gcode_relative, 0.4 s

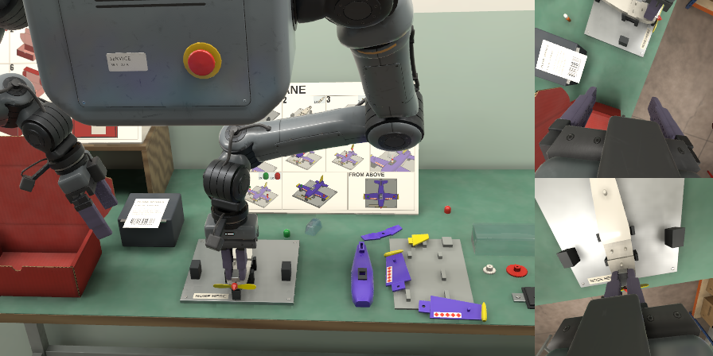R 205 -17 856, 1 0 -100, -1 -100 0, 15. L 207 224 983, 6 -34 -94, -99 -17 0, 94. Base. Camera -936 -234 1737, 86 11 -50, 9 -99 -5

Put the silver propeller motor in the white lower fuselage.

T1 G91 G1 X0.0 Y0.0 Z-0.5 A0.0 B0.0 C0.0 S27.9
